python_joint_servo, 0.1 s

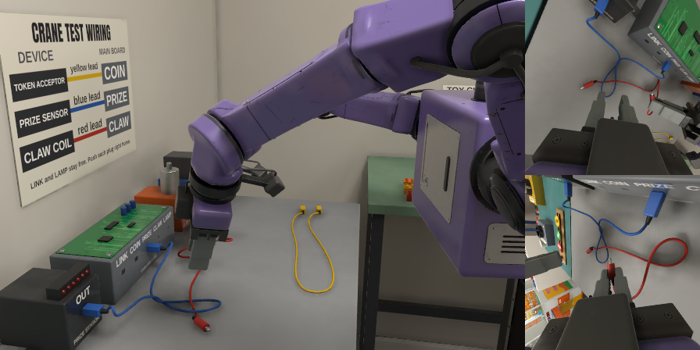R joints 100 31 76 90 -38 -56 42, 529 34 81, -1 67 -74, 30 -71 -64, 11. L joints 152 36 24 112 -27 -45 55, 518 178 115, 25 -32 -91, 19 -91 37, 26. Torso joints 681. Base. Camera 378 843 433, 6 -96 -28, -100 -7 0
right.servo_j([1.737, 0.537, 1.331, 1.579, -0.660, -0.980, 0.738])
right.gripper.move(0.011)
left.servo_j([2.654, 0.621, 0.411, 1.954, -0.471, -0.787, 0.968])
left.gripper.move(0.026)
torso.move(0.681)
base.move(0.000, 0.000, 0.000)

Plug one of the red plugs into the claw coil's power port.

right.servo_j([1.992, 0.611, 1.120, 1.733, -0.840, -1.028, 1.064])
right.gripper.move(0.000)
left.servo_j([2.608, 0.615, 0.473, 1.909, -0.496, -1.015, 0.752])
